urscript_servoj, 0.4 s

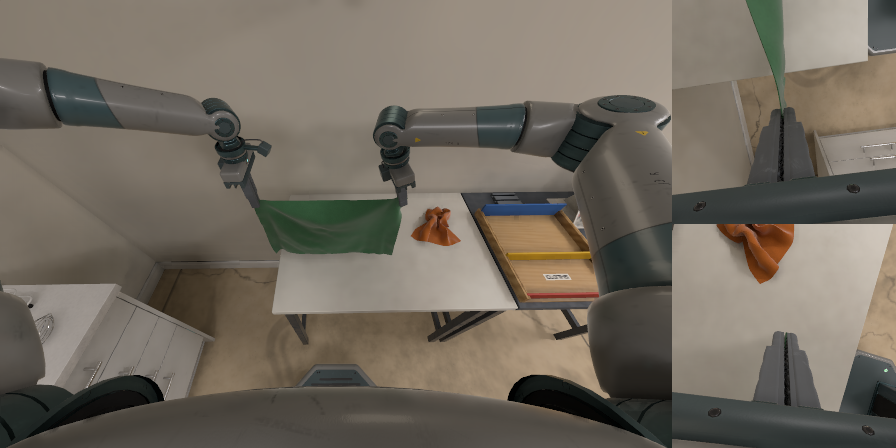R joints 92 30 -101 102 -100 97 153, 613 -206 324, 6 -32 -94, -99 -16 0, 2. L joints 109 40 -124 103 100 -65 -32, 606 247 324, 0 -2 -100, -100 -2 0, 2. Torso joints 937. Base. Head 0 52. Camera 133 0 827, 61 0 -79, 0 -100 0
servoj([1.6060, 0.5244, -1.7672, 1.7780, -1.7378, 1.6857, 2.6678]) # right
rq_move(251) # right
servoj([1.8999, 0.6930, -2.1711, 1.8038, 1.7483, -1.1306, -0.5578]) # left
rq_move(251) # left
set_torso([0.937])
set_base([0.000, 0.000, 0.0000])
set_head([-0.0011, 0.9071])

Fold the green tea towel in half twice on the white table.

servoj([1.5945, 0.5110, -1.7795, 1.7591, -1.7563, 1.6859, 2.6744]) # right
rq_move(254) # right
servoj([1.8766, 0.6867, -2.1603, 1.7851, 1.7313, -1.1428, -0.5567]) # left
rq_move(255) # left
set_torso([0.935])
set_base([0.000, 0.000, -0.0002])
set_head([0.0001, 0.9071])
